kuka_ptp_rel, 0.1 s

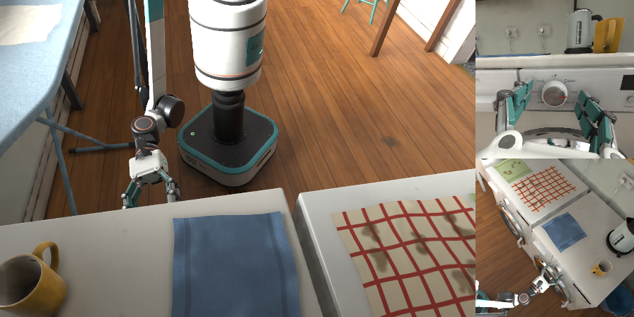R joints 78 82 166 -93 -37 -73, 342 -761 776, 75 -66 -3, -64 -72 -26, 92. Torso joints 95. Camera 706 -953 1424, -35 52 -78, 82 58 2

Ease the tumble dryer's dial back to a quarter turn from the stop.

PTP_REL {A1 1.30, A2 -0.43, A3 -0.04, A4 -0.53, A5 -3.38, A6 0.33}
GRIP(120.0)
